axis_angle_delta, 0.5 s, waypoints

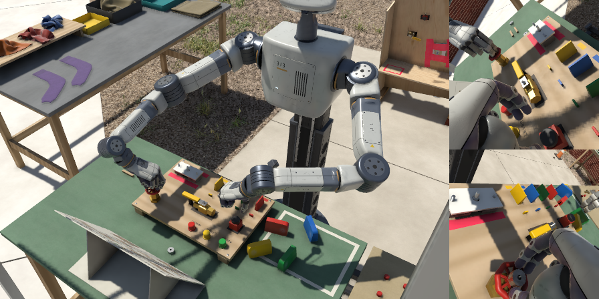R 608 -293 960, 0 1 -100, -55 84 1, 25, tips 15 27 124, 24 67 126, 6 67 125, -10 40 66, -21 39 60. L 551 30 992, 0 -1 -100, 0 100 -1, 41, tips 15 -19 124, 24 -75 126, 7 -74 125, -10 -40 66, -22 -39 60. Base. Camera 1295 532 2013, -61 -44 -65, -57 82 -3

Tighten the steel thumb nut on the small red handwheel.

right position: -0.1 -0.3 -0.4; rotation: -0.08 0.09 0.99 6.0; gripper: 2.5; thumb: 0.0 0.1 0.0; index: 0.0 0.1 -0.1; middle: 0.0 0.0 0.0; ring: 0.0 0.0 -0.1; little: 0.0 0.0 0.0
left position: -0.1 0.0 0.0; rotation: -0.50 -0.65 -0.57 0.6; gripper: 4.1; thumb: 0.0 0.0 0.0; index: 0.0 0.0 0.0; middle: 0.0 0.0 0.0; ring: 0.0 0.0 0.0; little: 0.0 0.0 0.0
base: 0.0 0.0 0.0
